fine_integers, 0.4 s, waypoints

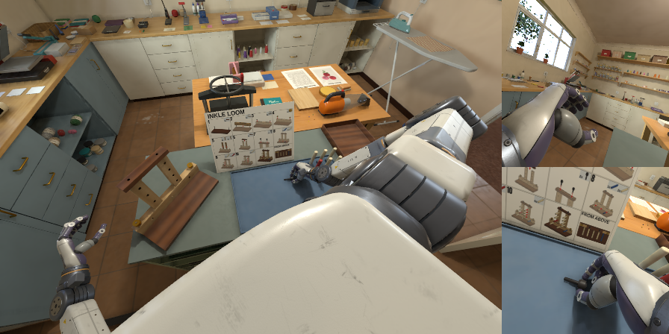R 325 -471 881, 18 30 -94, 84 -54 -1, 11, tips 15 29 124, 15 66 125, 7 44 74, -10 41 66, -21 39 60. L 581 290 1007, 68 -67 -31, -70 -46 -55, 46, tips 15 -16 124, 20 -77 125, 4 -77 125, -13 -78 121, -28 -80 109. Base. Camera 107 -43 1610, 45 -34 -83, -61 -79 0
32462,-47122,88108,-25761,-13969,-4592,1059,1501,2901,12426,1500,6558,12527,661,4361,7415,-967,4060,6563,-2112,3902,5965,58059,29011,100654,18916,-15818,17844,4606,1497,-1618,12431,2049,-7708,12547,377,-7739,12505,-1273,-7774,12123,-2755,-8019,10883,0,0,0

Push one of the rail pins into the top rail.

32475,-47136,88087,-25764,-13975,-4589,235,1511,3419,12428,1566,6037,12536,654,4309,7355,-969,4067,6503,-2090,3895,5970,58070,29005,100649,18917,-15819,17842,4635,1493,-1627,12431,2047,-7709,12544,382,-7773,12525,-1280,-7737,12120,-2781,-7987,10958,5,11,-2
